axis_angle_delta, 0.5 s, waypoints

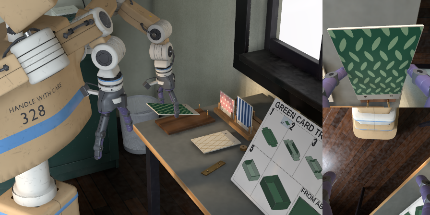R 283 22 313, 0 0 -100, 0 100 0, 126, tips 0 -74 146, 0 74 147. L 124 623 81, 7 10 -99, -83 56 0, 94, tips 0 57 146, 0 -53 147. Base. Camera 952 -944 1015, -43 78 -46, 88 47 -2

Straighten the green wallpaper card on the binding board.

right position: 0.0 0.0 0.0; rotation: 0.75 -0.66 -0.07 0.1
left position: 1.3 1.9 -0.8; rotation: 0.84 -0.54 0.00 6.8; gripper: 7.9; thumb: 0.0 -2.1 0.0; index: 0.0 3.2 -0.3
base: 0.0 0.0 0.0
